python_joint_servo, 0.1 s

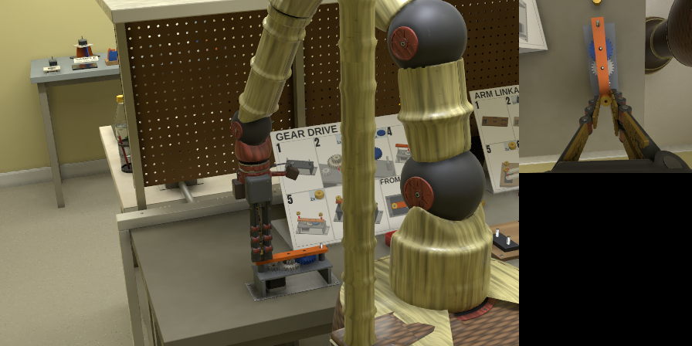R joints -16 9 36 106 0 29 -63, 473 126 102, -1 -1 -100, -98 20 1, 20. Torso joints 245. Base. Camera -763 663 783, 86 -38 -35, -42 -91 -5
arm.servo_j([-0.275, 0.163, 0.626, 1.853, -0.004, 0.504, -1.096])
arm.gripper.move(0.020)
torso.move(0.245)
base.move(0.000, 0.000, 0.000)

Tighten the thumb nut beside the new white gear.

arm.servo_j([-0.269, 0.165, 0.628, 1.850, 0.006, 0.506, -0.587])
arm.gripper.move(0.010)
